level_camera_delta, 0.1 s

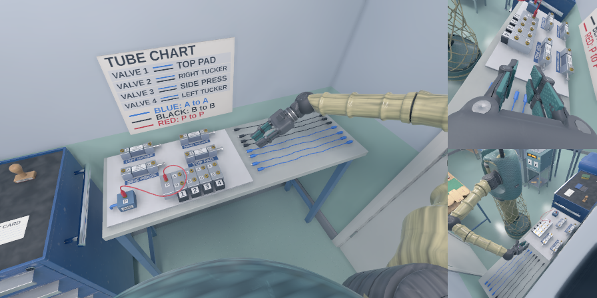R 144 626 636, -75 60 -26, -40 -11 91, 28. Base. Head -18 47. Camera 764, 0 73 68, 100 0 0

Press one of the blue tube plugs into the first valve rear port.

R514534516489505513500 B500500500
